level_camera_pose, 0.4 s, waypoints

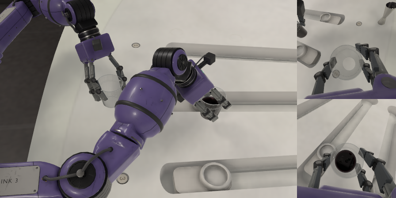R 198 677 672, 57 79 23, 37 0 -93, 73. L -107 665 705, 35 79 -51, -82 -1 -58, 73. Camera 769, 1 71 71, 100 -1 0
R550669418557579523537500407073 L473666426535579449418499442073

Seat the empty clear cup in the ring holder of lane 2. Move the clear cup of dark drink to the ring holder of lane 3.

R549670394557579523537500407069 L509666433553579469449500414070
